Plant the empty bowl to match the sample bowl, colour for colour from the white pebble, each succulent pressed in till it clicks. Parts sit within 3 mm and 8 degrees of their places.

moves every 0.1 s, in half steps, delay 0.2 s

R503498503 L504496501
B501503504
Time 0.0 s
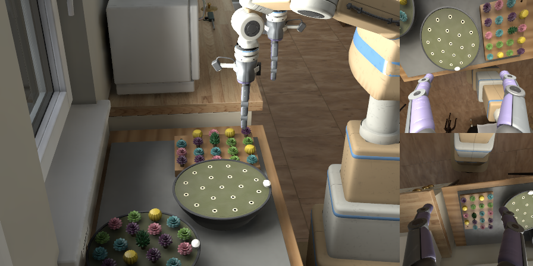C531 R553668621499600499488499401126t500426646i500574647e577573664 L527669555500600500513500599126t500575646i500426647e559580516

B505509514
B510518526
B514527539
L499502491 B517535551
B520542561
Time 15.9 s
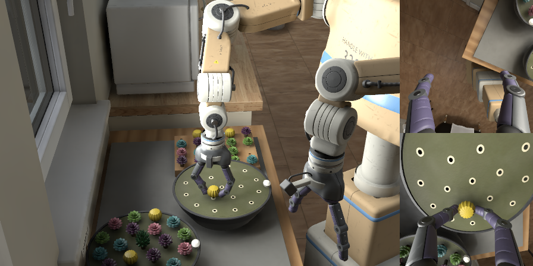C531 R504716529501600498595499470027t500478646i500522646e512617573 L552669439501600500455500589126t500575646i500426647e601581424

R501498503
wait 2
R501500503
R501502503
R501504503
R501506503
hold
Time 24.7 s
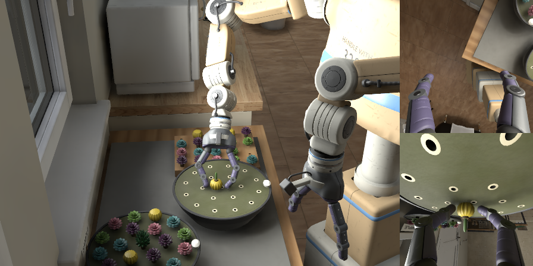C531 R506718540493574433599499488039t500472646i500528647e517629629 L552669439501600500455500589126t500575646i500426647e601581424

Rt500506500i500495500
Rt500506500i500495500
Rt500504498i500494498
Rt500510496i500485495
Rt500515494i500476491
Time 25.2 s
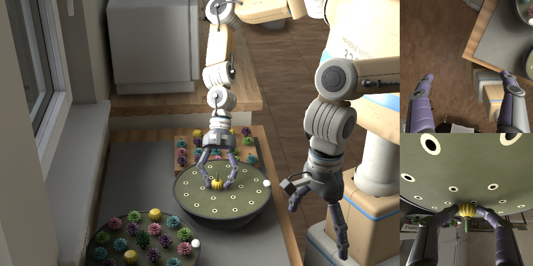C531 R506718540493574433599499488030t500478647i500525647e517629629 L552669440501600500455500589126t500575646i500426647e601581424

Rt500516494i500476491
Rt500517494i500476491
Ri500476491
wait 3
R502488501
R504480501
R504474506506500500500
R506470508513500498500
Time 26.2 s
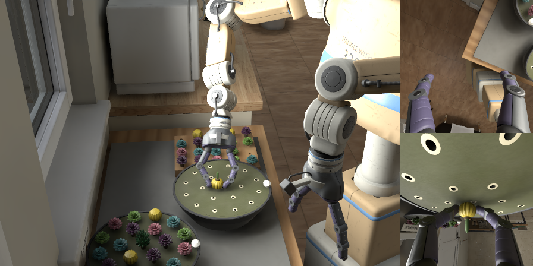C531 R506717540493574433599499488027t500480646i500523646e517628630 L552669439501600500455500589126t500575646i500426647e601581424

R508472509522500497500
R510478507531500495500
R508484507535500495500
R506486506537500495500e468460431
R506488508537500497500
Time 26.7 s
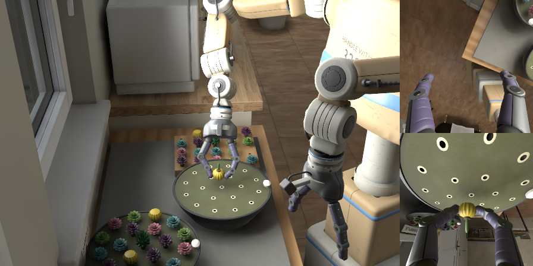C531 R508711543495587450599498488027t500480646i500523646e513621624 L552669440501600500455500589126t500575646i500426647e601581424

R506490508537500497500
R506490506537500495500
R506492506537500495500
R506494506535500495500
R506494506535500495500
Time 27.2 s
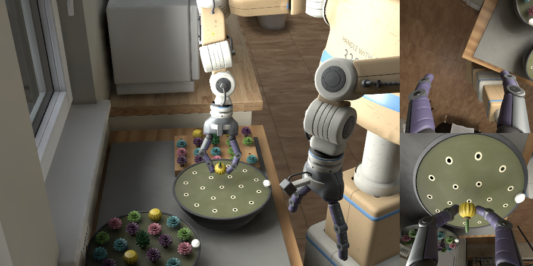C531 R509709546498598478599499487027t500480646i500523646e507613604 L552669439501600500455500589126t500575646i500426647e601580424

R506496506537500497500
R506498506537500497500
R508498507537500495500
R508500507535500497500e523496402
R508502507535500497500e534494402
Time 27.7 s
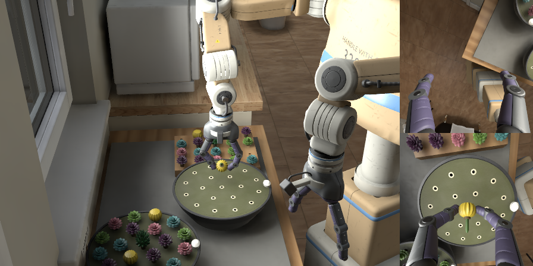C531 R510708548503599511599499487027t500480646i500523646e509611581 L552669439501600500455500589126t500575646i500426647e601580424

R506502508535500497500e541504400
R506504508535500497500e550518405
R505506510535500497500e560534406
R506510513533500496500
R507508511528500497500
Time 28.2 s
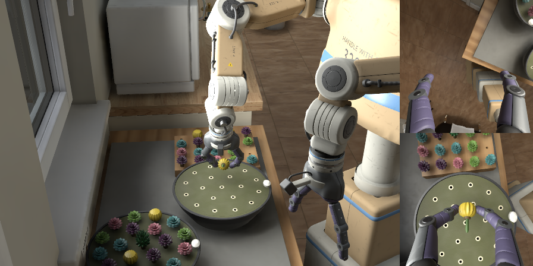C531 R511710551507590543599499486027t500480646i500523646e521613556 L552669439501600500455500589126t500575646i500426647e601581424

R508510509517498499500
R506508506508498502500
R505504510
R504500508
hold
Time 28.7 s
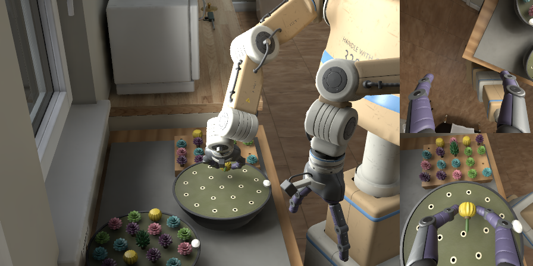C531 R512712552508580559599500486027t500480646i500523646e532624546 L553669439501600500455500589126t500575646i500426647e601580424

hold
hold
hold
R504496508
R503496511
hold
